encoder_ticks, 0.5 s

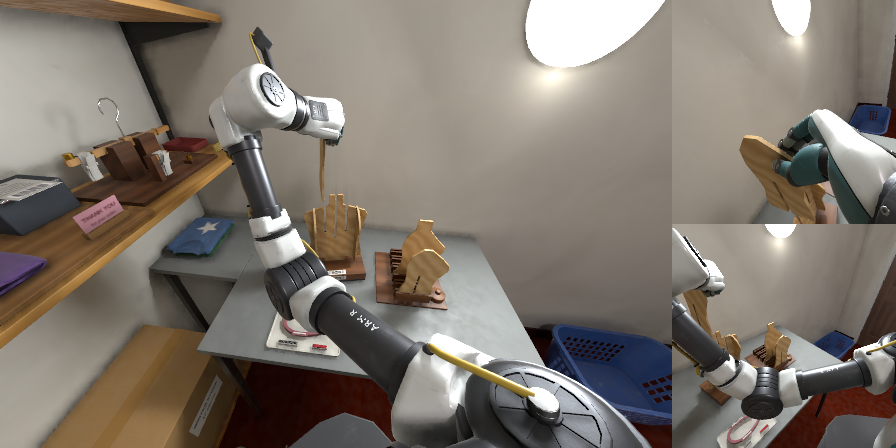R joints 67 -8 86 -69 -99 90, 565 -332 555, 73 -40 -56, -40 -91 12, 1, tips 15 38 124, 21 54 126, 4 53 125, -12 51 122, -27 51 109. Torso joints 361. Base. Head -33 36. Camera 80 -51 696, 66 -44 -61, -54 -84 1
2811,1952,3022,1259,916,3069,1,15,38,124,21,54,126,4,53,125,-12,51,122,-27,51,109,361,0,0,2048,1673,2458

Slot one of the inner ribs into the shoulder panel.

2782,1949,3033,1250,929,3083,0,15,55,118,20,43,122,4,49,123,-12,49,121,-27,51,109,361,0,0,2048,1673,2458
